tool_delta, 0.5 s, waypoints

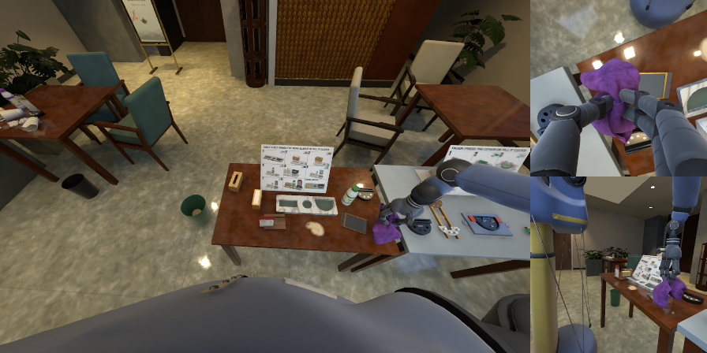R 592 811 338, 0 100 -1, -89 1 46, 8, tips 0 -19 178, 15 10 175, -15 14 175. Base. Camera 1741, -1 80 60, 100 1 0

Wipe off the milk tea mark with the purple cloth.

R500500500500500500492t500519492i500488494m500486494 B500500500
